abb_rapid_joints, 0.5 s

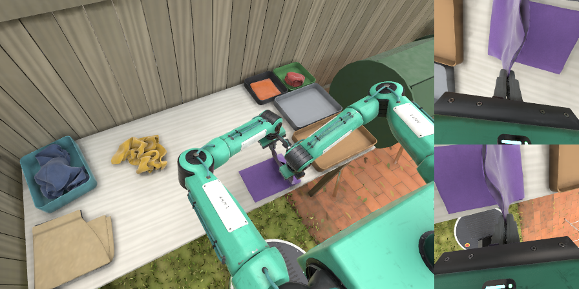R joints 77 29 -109 122 65 -91 97, 409 -129 178, 7 -26 -96, 0 -96 27, 3. L joints 77 6 -100 79 87 -63 -107, 556 -127 177, -7 -26 -96, 0 96 -26, 3. Torso joints 804. Base. Camera 181 355 1067, 47 -25 -85, -44 -90 2
T_ROB_R: MoveAbsJ [77.4,29.2,-108.6,122.0,64.6,-91.5,97.5], vmax, fine, tool0;
T_ROB_R: g_MoveTo 2.8;
T_ROB_L: MoveAbsJ [76.8,5.9,-100.0,79.2,87.1,-62.9,-107.4], vmax, fine, tool0;
T_ROB_L: g_MoveTo 2.8;
Set_torso [804.2];
Set_base [0.0,0.0,0.0];

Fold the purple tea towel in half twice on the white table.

T_ROB_R: MoveAbsJ [72.9,14.9,-111.5,108.9,65.2,-95.9,100.3], vmax, fine, tool0;
T_ROB_R: g_MoveTo 2.1;
T_ROB_L: MoveAbsJ [70.2,15.9,-98.7,82.9,85.7,-54.0,-115.7], vmax, fine, tool0;
T_ROB_L: g_MoveTo 2.0;
